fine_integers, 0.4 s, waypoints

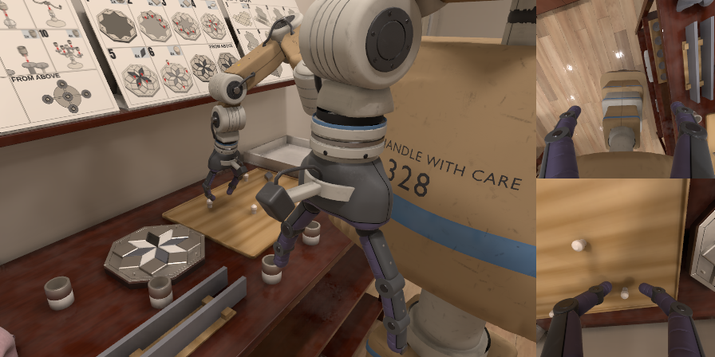R 36 -627 839, -2 -25 -97, 100 -1 -2, 38, tips 0 -28 146, 0 27 147. L 283 -32 1033, 0 0 -100, 0 -100 0, 126, tips 0 75 146, 0 -74 147. Base. Camera 513 140 1276, -59 -70 -40, -77 64 1
3564,-62698,83879,21077,20885,-2862,3815,0,-2777,14567,0,2698,14654,28345,-3166,103269,-31402,-3,39,12610,0,7457,14601,0,-7408,14653,0,0,0

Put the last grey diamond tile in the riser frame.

-10401,-68987,83659,22471,19153,-3371,3837,0,-2810,14565,0,2697,14669,28302,-3158,103221,-31384,0,39,12610,0,7458,14601,0,-7408,14653,3,1,3
